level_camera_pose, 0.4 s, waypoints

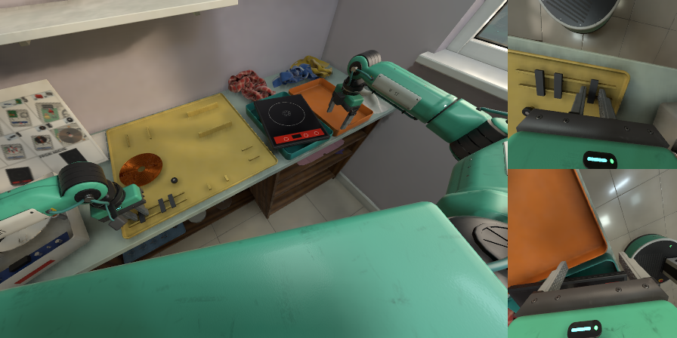R 349 476 575, 0 100 0, 26 0 -96, 100. L -365 531 178, 0 100 0, -86 1 -51, 24. Base. Camera 1361, 0 83 55, 100 0 0
R587619394500600500526500404100 L409633294500600500414501449024 B500500500

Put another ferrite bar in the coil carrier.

L409633294501600500414501449024
